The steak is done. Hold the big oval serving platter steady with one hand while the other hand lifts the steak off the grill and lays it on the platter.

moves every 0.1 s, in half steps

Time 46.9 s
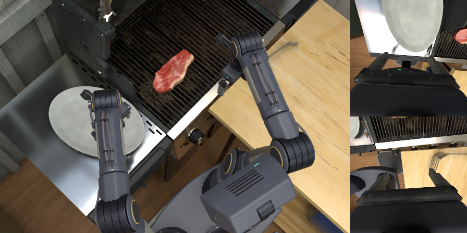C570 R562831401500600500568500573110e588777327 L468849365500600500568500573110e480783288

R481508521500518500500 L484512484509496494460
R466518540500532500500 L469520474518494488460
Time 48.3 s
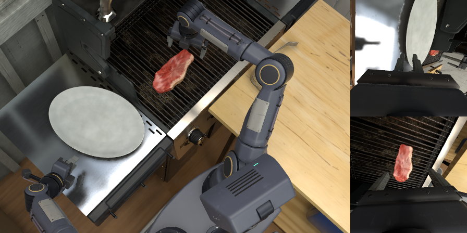C570 R527865446500600499591500459110e588799394 L434878346531567567531426560021e460789261

R482570524502542501500 L479550505524490485500
R489558512502534501500 L492540512519492489500
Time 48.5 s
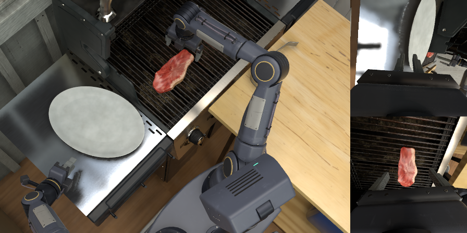C570 R525872448500600499584500446110e586801398 L433883347532560574525420554021e453793261

R497542505502524501500 L500528514514494490500
R500526500500514500500 L505514511509496494500
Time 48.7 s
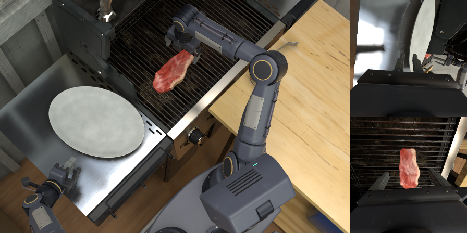C570 R525876448500600500580500440110e585802399 L433886348532555577521417551021e450796261

R501510498500506500500 L504504505
hold
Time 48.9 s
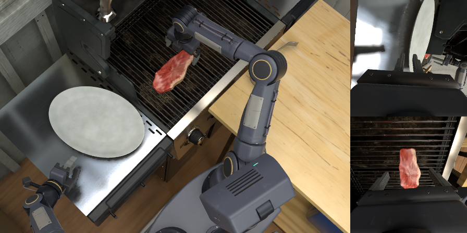C570 R525877448500600499579500438110e584803400 L433886349532554578521416550021e448797261

hold
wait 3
R504496498
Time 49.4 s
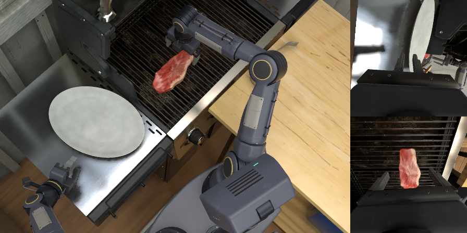C570 R525877448500600500579500438110e584803399 L433886349532555577521416550021e448797261

L504498498
hold
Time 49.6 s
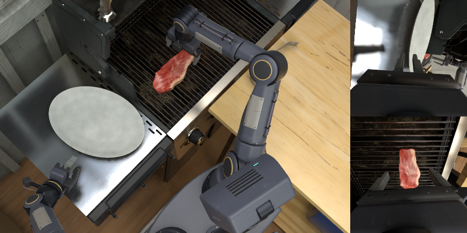C570 R525877448500600500579500438110e585803399 L433886349532555577521416550021e449797261

L501498498
hold
R501522498 L507506512
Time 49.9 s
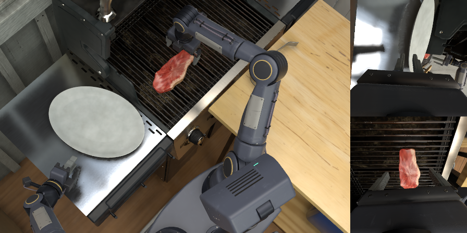C570 R525877448500600500579500438110e585803399 L433886349532555577521416550021e449797261

R503556499 L516516530
R502580501e500530524 L521524543500502500500
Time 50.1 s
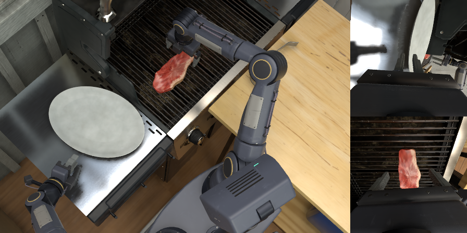C570 R525882448500600500579500438110e585804400 L434887352532554577521416550021e447798263

R502586501e500534529 L522528546
R501572498503500499500e499528523 L518524538
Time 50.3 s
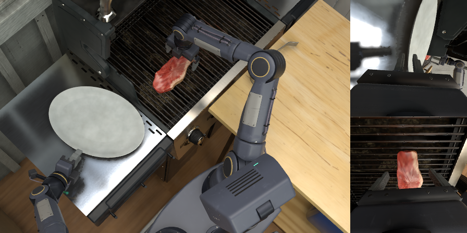C570 R525892449500600499579500438110e585808404 L437891357533555577521416550021e445801266

R502554497 L514518526
R502532497 L509510516
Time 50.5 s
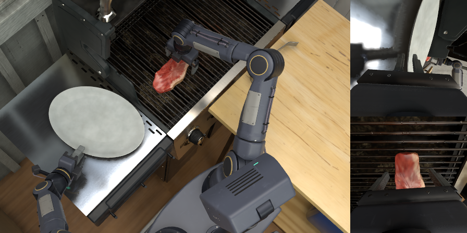C570 R526898448501600500579500438110e584810405 L438893360533555577521416550021e443803268

R501512498
hold
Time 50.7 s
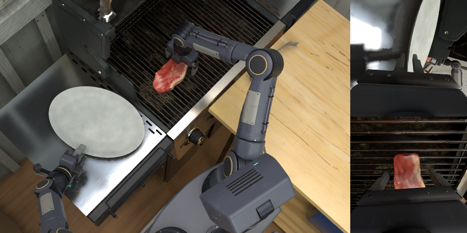C570 R526900448500600500579500438110e584811406 L439893361533555577521416550021e443803269

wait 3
L499500497
hold
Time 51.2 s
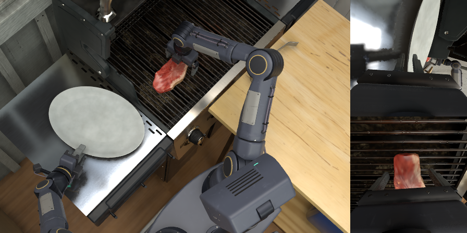C570 R526900448500600501579500438110e584811406 L438893361533555577521416550021e443803269

hold
R501498498500500500460 L502498497500500500479
R501498498500500500460
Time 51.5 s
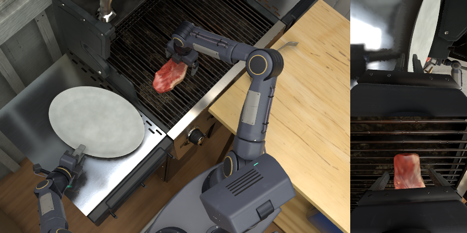C570 R526900449500600501579500438110e584811406 L438893361533555577521416550021e443803269

R501498498500500500460
R501500498500500500460
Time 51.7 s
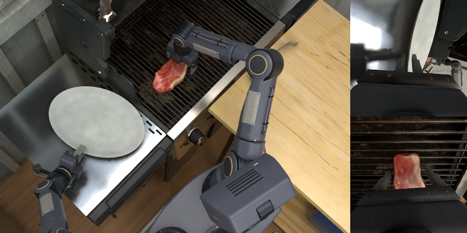C570 R526900449500600500579500438092e584811406 L438893361533555577521416550010e443803269

R501500498500500500460
R501498498500500500469
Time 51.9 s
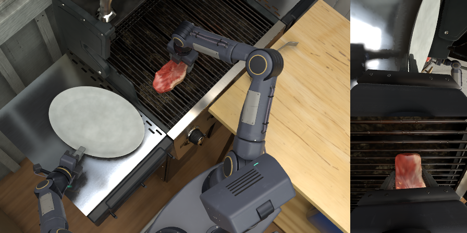C570 R526900449500600500579500438071e584811406 L439893361533555577521416550002e443803269

hold
hold
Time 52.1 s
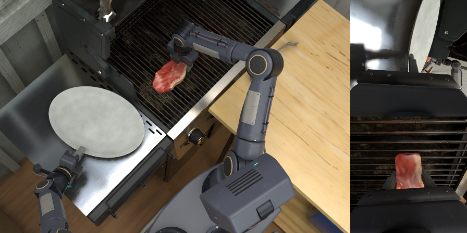C570 R526900449500600500579500438058e584811406 L439893361533555577521416550002e443803269

hold
hold
hold
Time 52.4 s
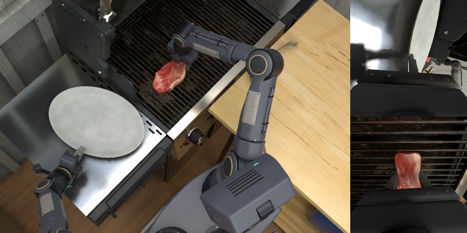C570 R526900449500600500579500438051e584811406 L439893361533555577521416550002e443803269

R499488497500500500494
R499468494
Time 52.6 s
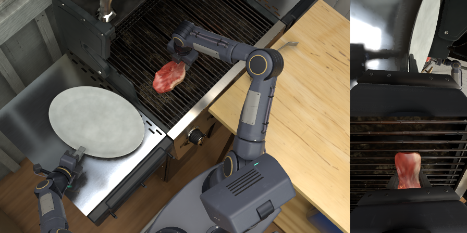C570 R526899449501600500579500438049e584810406 L439893361533555577521416550002e443803269

R495440487
R490416479
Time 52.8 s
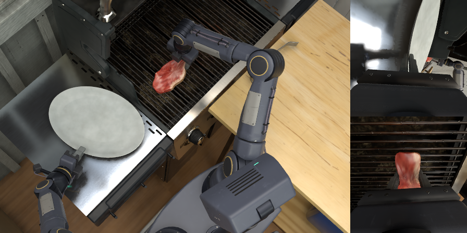C570 R525894448500600500579500438049e584808404 L439893361533555577521416550002e443803269

R486396471
R482386462500500500507e503460463 L499500497
